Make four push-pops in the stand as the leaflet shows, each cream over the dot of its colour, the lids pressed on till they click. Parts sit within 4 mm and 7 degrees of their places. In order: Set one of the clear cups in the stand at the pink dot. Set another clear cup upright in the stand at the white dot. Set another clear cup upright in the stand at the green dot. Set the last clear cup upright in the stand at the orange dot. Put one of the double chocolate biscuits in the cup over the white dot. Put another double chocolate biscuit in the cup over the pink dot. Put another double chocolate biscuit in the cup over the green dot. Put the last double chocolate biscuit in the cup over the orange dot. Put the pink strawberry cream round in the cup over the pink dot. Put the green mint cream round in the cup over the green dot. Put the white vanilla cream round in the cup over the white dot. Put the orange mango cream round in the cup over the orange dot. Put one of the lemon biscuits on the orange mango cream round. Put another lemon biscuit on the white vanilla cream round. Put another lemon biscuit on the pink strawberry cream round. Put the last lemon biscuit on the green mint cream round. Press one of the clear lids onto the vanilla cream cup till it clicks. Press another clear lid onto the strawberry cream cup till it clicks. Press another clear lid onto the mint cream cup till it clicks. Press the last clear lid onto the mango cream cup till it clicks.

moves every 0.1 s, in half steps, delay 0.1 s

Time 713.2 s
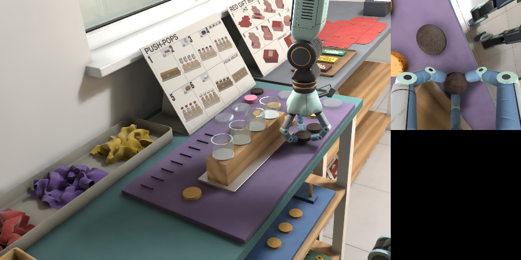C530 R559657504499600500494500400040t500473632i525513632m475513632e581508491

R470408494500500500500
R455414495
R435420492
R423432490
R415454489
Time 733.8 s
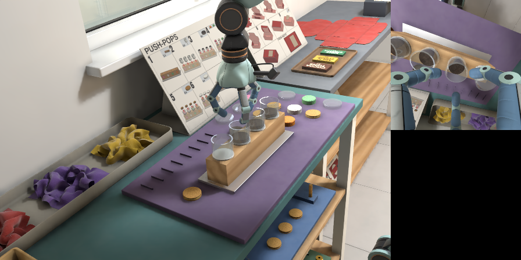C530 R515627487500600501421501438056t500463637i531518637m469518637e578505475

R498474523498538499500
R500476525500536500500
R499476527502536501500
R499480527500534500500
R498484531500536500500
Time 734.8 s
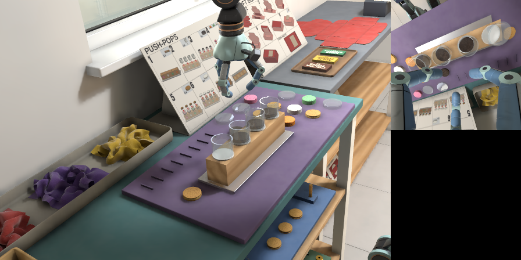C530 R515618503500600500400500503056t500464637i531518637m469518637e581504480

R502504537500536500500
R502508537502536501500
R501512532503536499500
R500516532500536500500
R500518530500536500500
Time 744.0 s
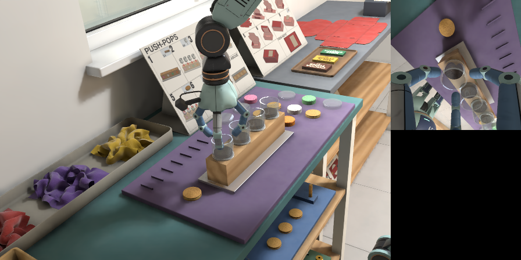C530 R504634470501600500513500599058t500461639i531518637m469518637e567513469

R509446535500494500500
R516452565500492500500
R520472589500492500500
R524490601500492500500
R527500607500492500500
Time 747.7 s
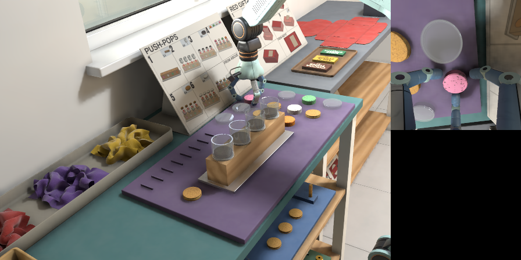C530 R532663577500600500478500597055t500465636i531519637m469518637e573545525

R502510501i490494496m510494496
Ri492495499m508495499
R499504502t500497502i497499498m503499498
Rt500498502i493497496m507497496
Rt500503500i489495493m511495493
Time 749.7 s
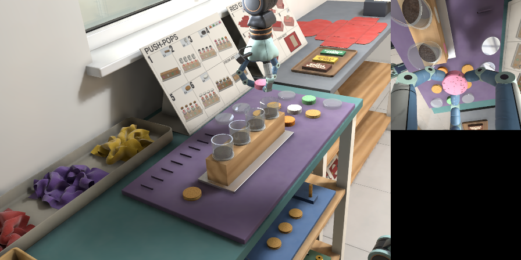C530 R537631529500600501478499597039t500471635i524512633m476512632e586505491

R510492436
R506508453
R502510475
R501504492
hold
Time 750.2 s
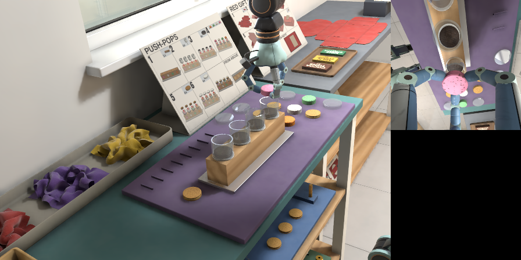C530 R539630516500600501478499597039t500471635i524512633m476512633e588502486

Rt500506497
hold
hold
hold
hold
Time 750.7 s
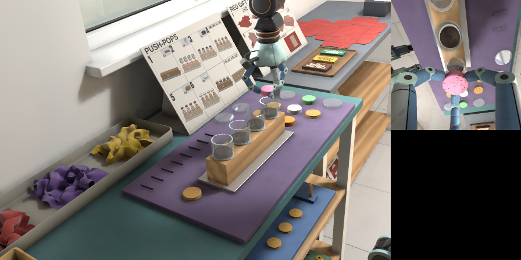C530 R539630516500600500478500597039t500471634i524512633m476512633e588502486

hold
R501510503
R502520505498500499500
R501526503
R500522500
R501514498
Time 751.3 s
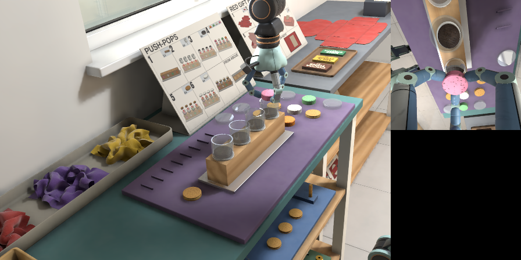C530 R539635517501600499478501598039t500471634i524512633m476512633e585504488

hold
R500500500
hold
Rt500505497i492496497m508497497
Rt500502499i497499499m503499499
Rt500499500i501500500m499500500
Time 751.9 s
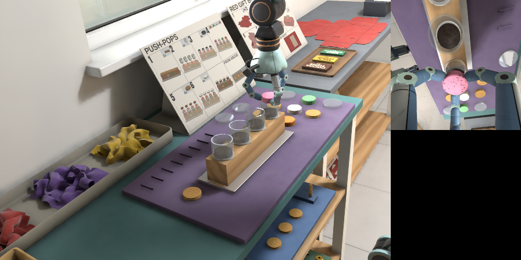C530 R539635517501600499478501597039t500471634i524512633m476512633e585504488

Rt500497500i502502500m497501500
Rt500495501i504502499m496502499
Rt500492504i507505505m493505505
Rt500493503i506504504m494505504
R500502500t500494502i503503503m497503503
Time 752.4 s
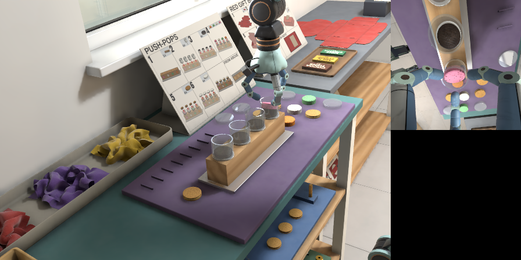C530 R539635517501600499478501597054t500465636i531517637m469517636e585504488

Rt500496501
Rt500501500
R503498503t500503500
R516484522
R532472543
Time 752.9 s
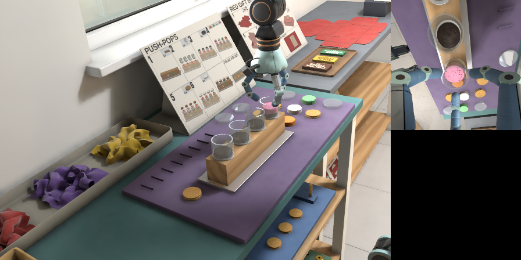C530 R541634518501600500478501597056t500464637i531518637m469518637e586504489

R547482561500498500500
R558500571500494500500
R562514579500494500500
R563520581501494498500
R561526580503494499500
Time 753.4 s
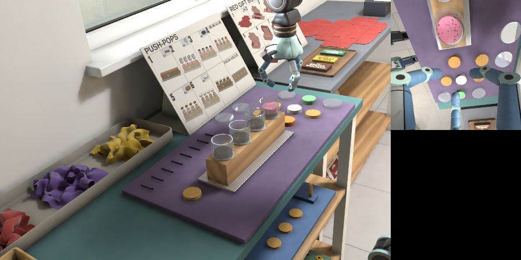C530 R556634538500600499473501596056t500464637i531518637m469518637e592504497

R560530578502494501500
R557534579502494501500
R558540577503494499500
R552546569501494498500
R547550561501494498500
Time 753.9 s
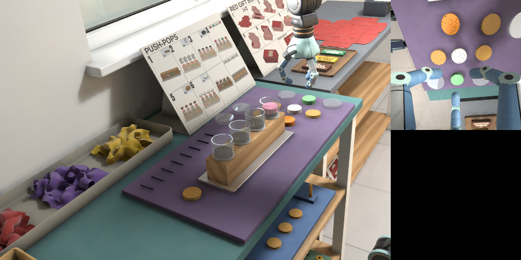C530 R571643557500600499468501595056t500464637i531518637m469518637e595510509

R534552548503494499500
R523548531
R510528514
R502510505
hold
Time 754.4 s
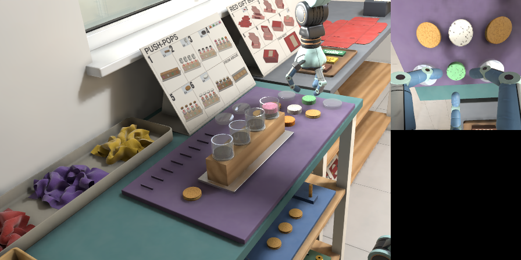C530 R578654566501600500465500594056t500464637i531518637m469518637e595519521

hold
hold
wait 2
R498524499
R496546499500498500500
R496548499
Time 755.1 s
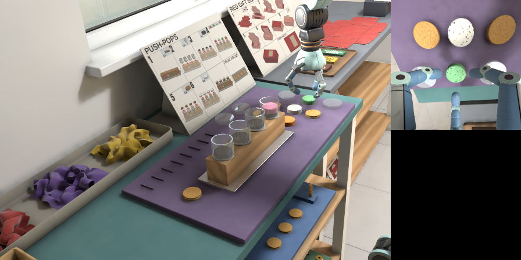C530 R578659566501600500465501594056t500464637i531518637m469518637e594522523

R498536499
R501518498
hold
hold
R500508500t500502499i494496496m506497496
R500510500t500511496i489493496m511494496
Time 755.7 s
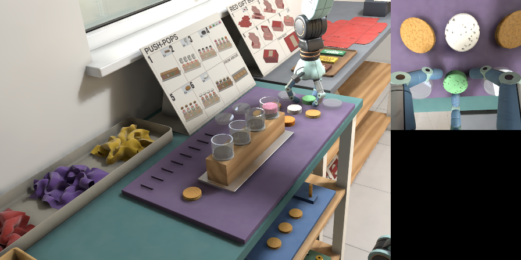C530 R578663566501600500465500594055t500465636i531518637m469518637e593525525

R500510500
Rt500510498m508496499
Rt500498502i497499499m502499499
R499504502i493497496m507497496
Rt500501500i489495494m511495494
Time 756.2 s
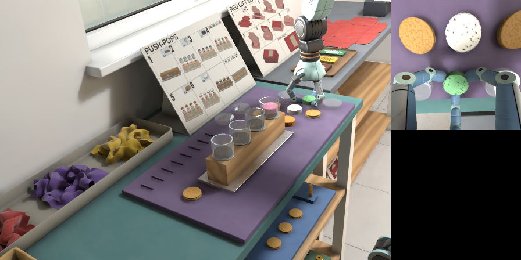C530 R578664565501600500465500594040t500471634i524513634m475513634e593526525

R500500500t500505499i487494493m513494493
R495478496
R489450488
R477432469t500505498
R465428450
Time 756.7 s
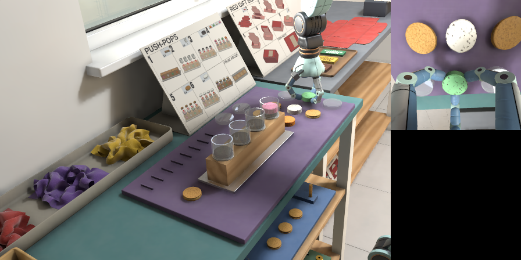C530 R576657563501600500465500593039t500471635i524512632m476512632e593519519

R456434438
R450442430
R445450426
R442456423
R440462422
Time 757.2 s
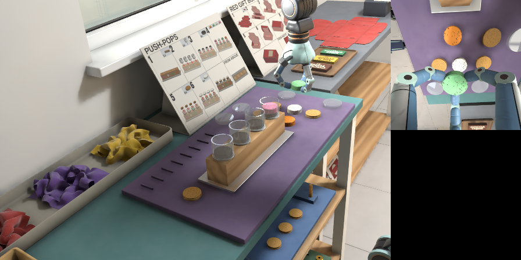C530 R564642547501600501464500593039t500471635i524512632m476512632e592509505

R438466423
R438470421i488496495m512496495
R440472418
R443476419
R443478419
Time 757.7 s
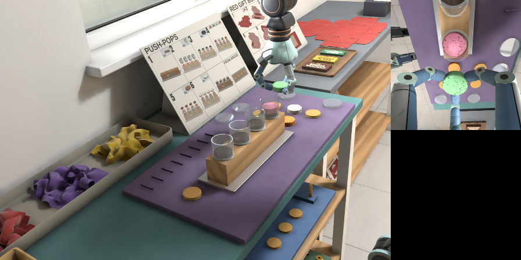C530 R545632524501600501465500594039t500471635i524512633m476512633e589502488

R442482418t500506497
R439486420
R437488419
R438492421
R441496420
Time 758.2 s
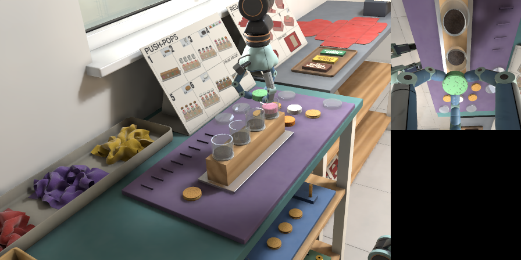C530 R528627501501600501464500593039t500471634i524512633m476512633e584502480

R448500425
R458510439
R468520457
R483514477
hold
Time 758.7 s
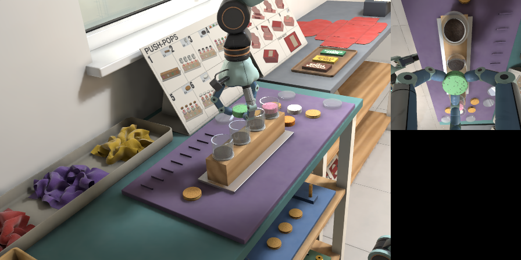C530 R516630485501600500464500593039t500471634i524512633m476512633e576506475

hold
hold
hold
hold
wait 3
R499510504
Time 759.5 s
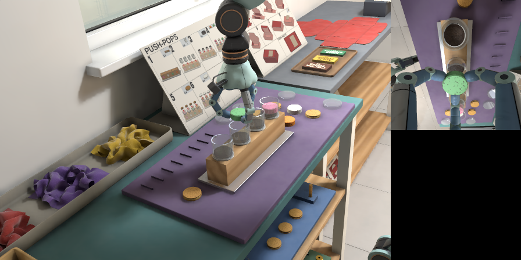C530 R516630485501600500464500593039t500471634i524512633m476512633e577506475

R500520506499500502500
R498524506
R499524502
R500514500
hold
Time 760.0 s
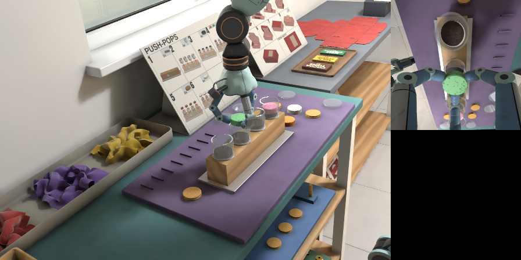C530 R516635486500600500465500593039t500471634i524512633m476512633e574508476

hold
Rt500505497i491497497m509497497
Rt500502499i497499499m503499499
Rt500499500i501500500m499500500
Rt500496500i502501499m498501499
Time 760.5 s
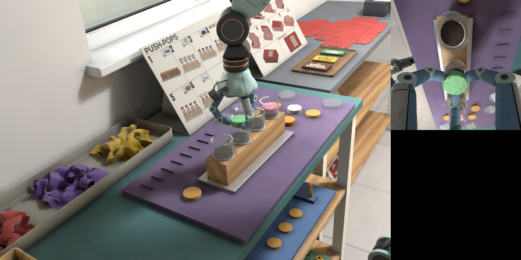C530 R516635486500600500464500593040t500471634i525513633m475513633e574508476

Rt500495501i504502499m496502499
Rt500492504i507505504m492505504
Rt500495504i506505505m494505505
R500502500t500497503i503503504m497503504
Rt500497502m500501501
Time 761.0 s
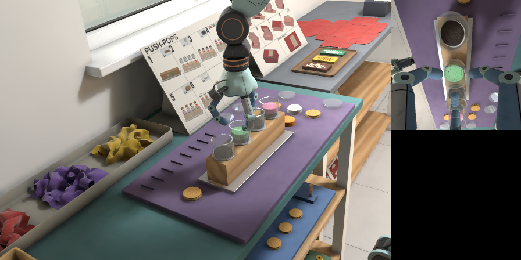C530 R516635486500600500465500593056t500465636i532518637m468518637e574508476

Rt500497501
R501498503t500500499
R512474515
R524452534t500501500
R542456557
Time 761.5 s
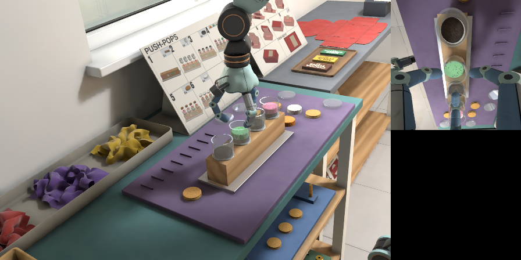C530 R518630490500600500464500593056t500464637i531517637m468518637e578505477

R555474574
R558488584
R556498587
R555508585
R559514586
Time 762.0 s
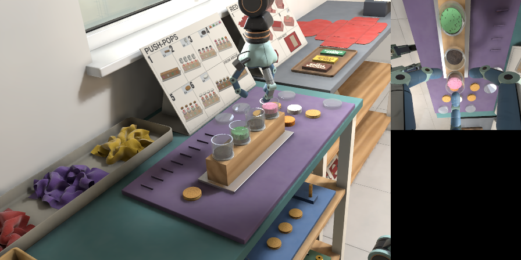C530 R534627511499600499464501593056t500464637i531517637m468518637e588501484

R560520584
R557524579
R557530579
R555536578
R552540575
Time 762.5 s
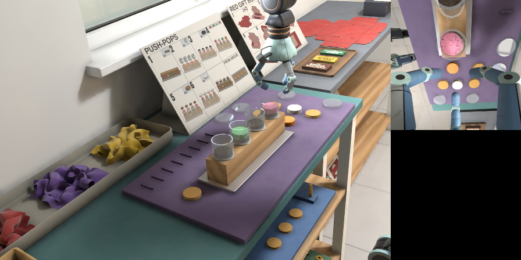C530 R549633531500600499464501593056t500464637i531517637m468518637e590503493

R548546570
R547554565
R540556556
R527558537
R517556519
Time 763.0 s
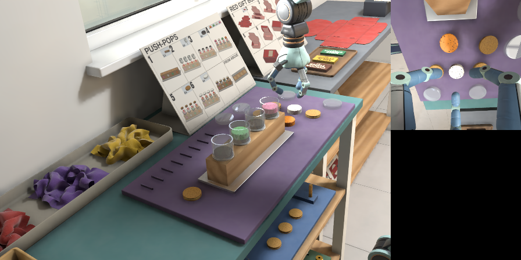C530 R562649549500600499464501593056t500464637i531517637m468518637e589514510

R510536508
R503512503
hold
hold
hold
hold
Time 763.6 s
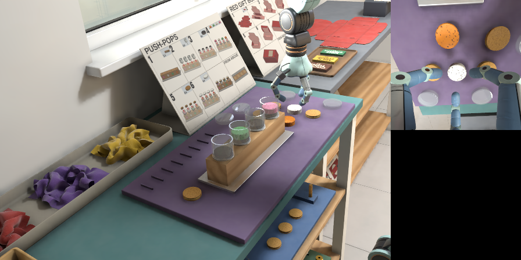C530 R564653551500600500464500593056t500464637i531517637m468518637e588516513

hold
R497524501
R497548503
R497548503501500498500
R500536500
R501520498
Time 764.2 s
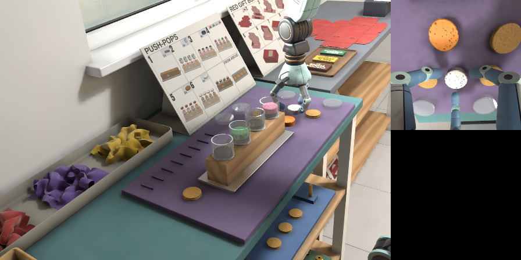C530 R563662551501600500464501593056t500464637i531517637m468518637e584523517

R500506500
hold
Ri500501500
Rt500503498i495498495m506497495
R500508500t500512496i489494496m511494496
R499510502
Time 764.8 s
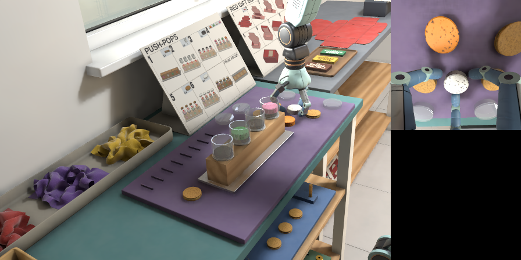C530 R563664551501600500464501593047t500467635i527515634m473515634e584524517

Ri492495499m508496499
R499504502t500498502i497499498m503499498
Ri493497495m507496495
Rt500503500i489494493m511494493
Rt500505499i488494493m512494493
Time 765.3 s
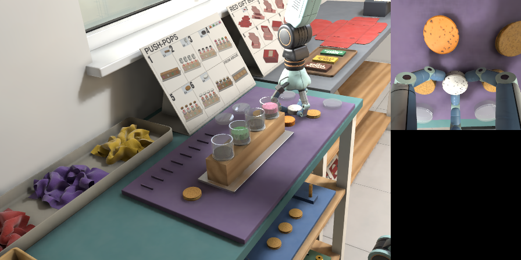C530 R563664551501600500464501593039t500470634i524512632m476512632e584524518

R500500500i489495495
R498476499m511496495
R494448494
R486428478
R477422462
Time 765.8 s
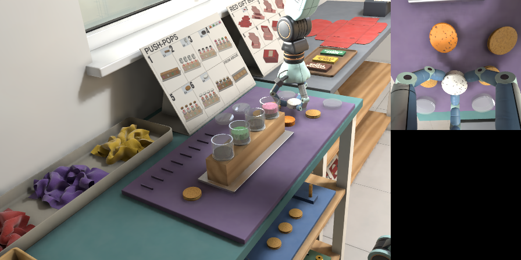C530 R562654549501600500464500593039t500470635i523512632m477512632e586517512

R465422448
R457430436
R453440433t500506497
R450446430
R448454425
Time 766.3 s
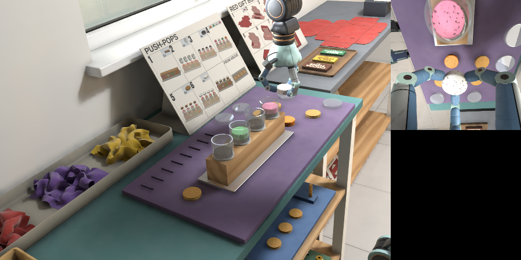C530 R550636532501600501465500593039t500470635i523512632m477512632e589505495

R445460422
R443464421
R441468420
R443480419
R448492425
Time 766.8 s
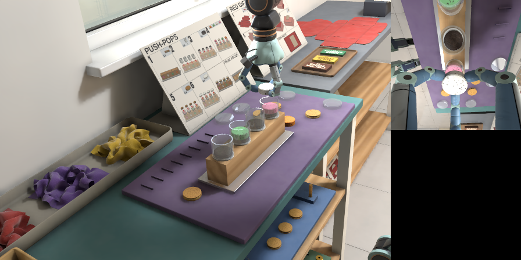C530 R534627510501600501465500594039t500470635i524512632m477512632e587501483

R460508439t500506497m510496496
R473522457
R487518476
hold
hold
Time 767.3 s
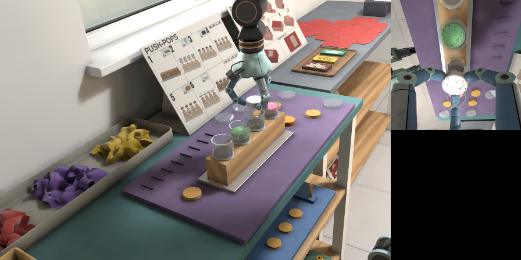C530 R527630501501600500465500594039t500470634i523512632m477512632e583503481

hold
hold
hold
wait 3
R499510504
R500520506t500507497i490495496
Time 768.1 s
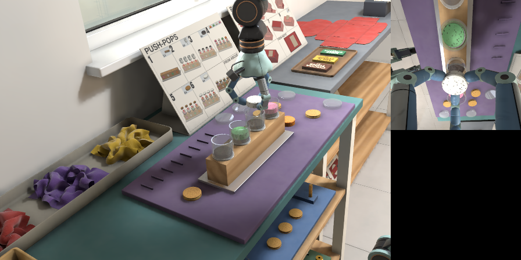C530 R527630501501600500464500593039t500470634i523512632m477512632e583503481

R499526504
R500524500
R500514500
hold
R500500500499500502500
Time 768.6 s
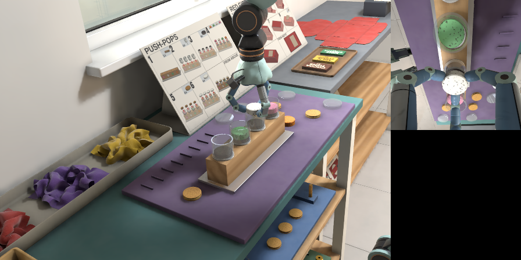C530 R527635501501600500464500593039t500471634i524512633m477512632e579506482

hold
Rm509495496
hold
Rt500505497i492496497m507496498
Rt500502499i497498499m503499499
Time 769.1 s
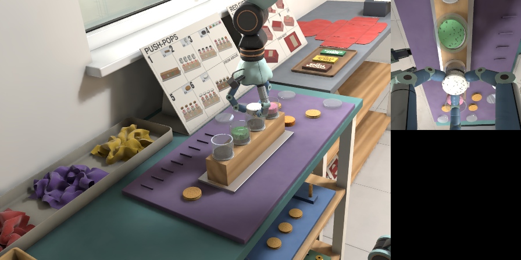C530 R527635501500600500464500593039t500471634i524512633m477512633e580506483

Rt500499500i501500500m500501500
Rt500497500i503501500m498502499
Rt500495501i504503499m496502499
Rt500492504i507505504m492505504
Rm494504505
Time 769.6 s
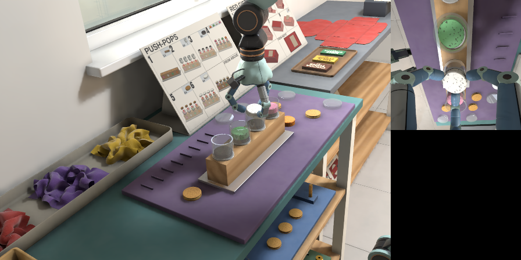C530 R527635501500600500464500593049t500466635i528515634m472515633e580506483

Rt500494503i503503504
Rt500497501i500501501
Rt500497500
R502500501502498501500t500500498
R505484504502486501500t500500498
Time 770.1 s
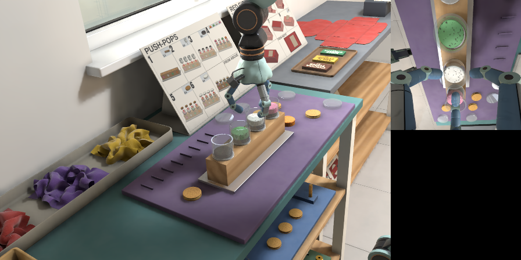C530 R527635502500600500464500593057t500463635i531518637m468518637e580506482

R508464507500472500500t500501500
R511456512500464500500t500500503
R513458517500464500500t500500503
R516462520501464498500
R521466524501464498500
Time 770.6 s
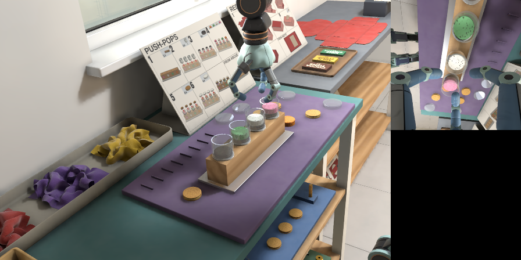C530 R530625505500600500439500580056t500464637i531518637m468518637e586501481

R526472530500464500500
R526478534500464500500
R527486537501466498500
R529490538501464498500
R532496536500464500500
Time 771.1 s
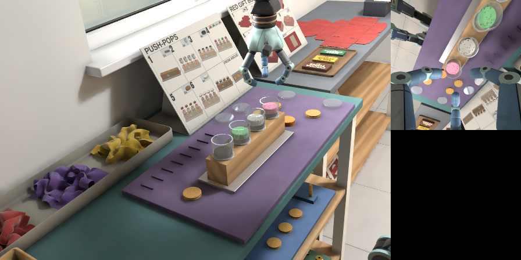C530 R538618515500600500414500551056t500464637i531518637m468518637e594498482

R531504534500464500500
R530512536500464500500
R530518536501464498500
R529524533503464499500
R526528530502464501500
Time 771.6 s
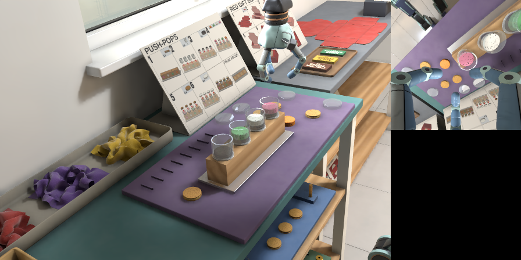C530 R546621523500600500402500522056t500464637i531518637m468518637e596498485

R522532527500464500500
R519534524500464500500
R517538519500464500500
R514540515502466501500
R510542514503466499500
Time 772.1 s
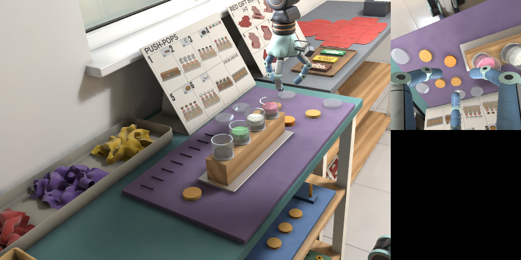C530 R552632530500600500401500484056t500464637i531518637m468518637e592502492

R509546511501464498500
R507546509500464500500
R506548508502464501500
R506548506502464501500
R504548506500464500500
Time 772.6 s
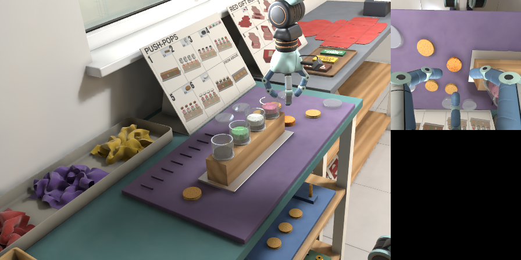C530 R554645533500600500413500451056t500464637i531518637m468518637e586509500

R502546505500464500500
R501542503500466500500
R500528500500480500500
hold
hold
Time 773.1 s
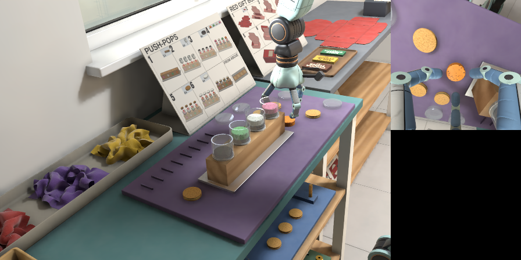C530 R554654533500600500426500433056t500464637i531518637m468518637e582514504

hold
hold
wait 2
R500522500
R501544498502498501500
R501546498
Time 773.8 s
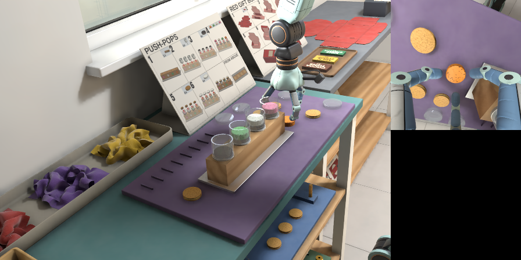C530 R554659533500600501426500432056t500464637i531518637m468518637e580517506

R503536499
R503520499
hold
hold
R500508500t500512496i489494496m511494496
R499510502
